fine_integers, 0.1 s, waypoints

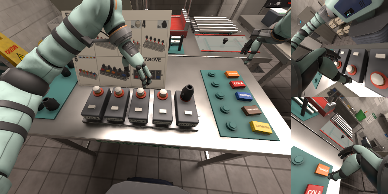R 678 -371 115, 0 0 -100, 96 -26 0, 59, tips 13 3 105, 18 75 105, 4 75 105. L 491 67 142, 0 0 -100, 57 82 0, 64, tips 13 -1 105, 17 -78 106, 3 -77 105. Base. Head 5 37. Camera 227 7 404, 59 7 -81, 9 -100 -3
67828,-37132,11547,24974,19048,0,5917,1270,327,10475,1806,7507,10548,378,7502,10533,49082,6729,14171,9385,29945,-7,6392,1328,-79,10483,1720,-7763,10571,307,-7700,10532,0,0,0,899,6482

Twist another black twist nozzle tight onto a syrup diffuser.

67842,-37170,11524,24921,19160,-31,5931,1278,303,10474,1803,7526,10547,286,7525,10534,49136,11793,14173,6953,30691,-64,6411,1343,-73,10471,1715,-7789,10559,299,-7723,10529,58,-58,4,797,6482
